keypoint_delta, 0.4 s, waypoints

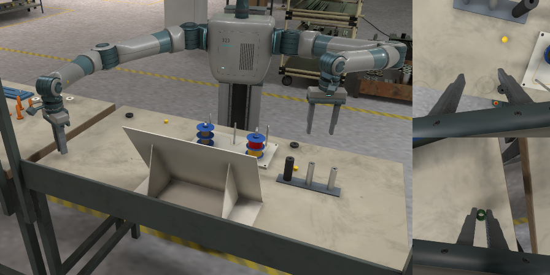R -541 752 1247, 1 100 1, -69 0 72, 19. L 439 647 1240, 1 100 0, -100 1 5, 72. Base. Camera 787, 1 48 88, 100 -2 0

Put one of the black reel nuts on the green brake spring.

R509490505494500502502500494 L510499505498500499498502499 B446562501
